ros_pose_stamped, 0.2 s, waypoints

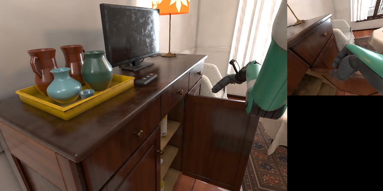R 310 -679 911, 67 15 -72, 6 -99 -14, 10, tips 22 41 153, 30 71 154, 6 72 154. Camera 179 407 1312, 49 -78 -39, -86 -51 -4
pose: {position: {x: 0.3098, y: -0.6789, z: 0.9112}, orientation: {x: -0.928, y: -0.004, z: -0.364, w: 0.079}}
gripper: {position: 0.0100}
thumb: {thumb_x: 0.0215, thumb_y: 0.0411, thumb_z: 0.1530}
index: {index_x: 0.0298, index_y: 0.0710, index_z: 0.1543}
middle: {middle_x: 0.0055, middle_y: 0.0720, middle_z: 0.1543}

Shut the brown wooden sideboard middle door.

pose: {position: {x: 0.2566, y: -0.7457, z: 0.8712}, orientation: {x: -0.963, y: 0.072, z: -0.240, w: 0.097}}
gripper: {position: 0.0090}
thumb: {thumb_x: 0.0215, thumb_y: 0.0431, thumb_z: 0.1532}
index: {index_x: 0.0299, index_y: 0.0724, index_z: 0.1545}
middle: {middle_x: 0.0060, middle_y: 0.0725, middle_z: 0.1544}
